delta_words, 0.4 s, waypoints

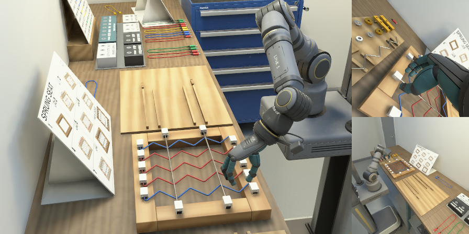R 142 629 769, -2 100 -2, -99 -3 -11, 27, tips 12 20 104, 21 59 105, 5 59 105. Base. Camera 743, -1 51 86, 100 2 0

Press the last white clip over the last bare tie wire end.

R right 80 up 32 away 20 tipaway 0 open 3t500498500i500502500m500502500 B500500500
